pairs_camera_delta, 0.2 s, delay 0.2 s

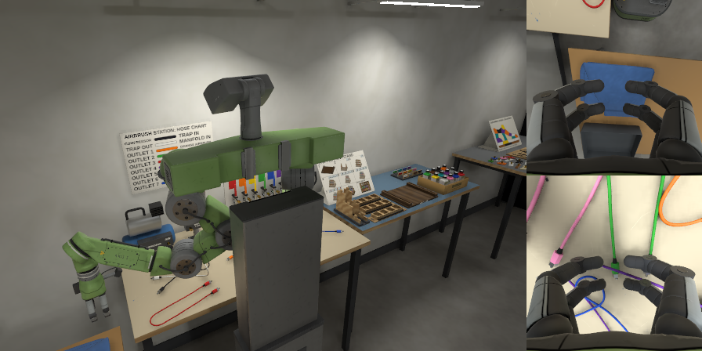R 149 316 1666, 2 92 39, -84 -19 51, 25, tips 18 -21 130, 18 20 130, -18 20 130, -18 -20 131. L -532 444 1017, 2 92 39, 54 31 -78, 26, tips 18 21 131, 18 -21 131, -18 -21 130, -18 21 131. Base. Camera 982, -3 -92 -39

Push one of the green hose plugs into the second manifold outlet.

R: position x=-11 y=+34 z=-10 rotation rx=+0.1 ry=-3.0 rz=-1.3 grip=+1 thumb thumb_x=+0 thumb_y=-1 thumb_z=+0 index index_x=+0 index_y=+0 index_z=+0 middle middle_x=+0 middle_y=+0 middle_z=+0 ring ring_x=+0 ring_y=+0 ring_z=+0 | L: position x=+0 y=+0 z=+0 grip=+1 thumb thumb_x=+0 thumb_y=+1 thumb_z=+0 index index_x=+0 index_y=-1 index_z=+1 middle middle_x=+0 middle_y=+0 middle_z=+0 ring ring_x=+0 ring_y=+0 ring_z=+0 | base forward=+0 left=+0 turn_left=+0.0
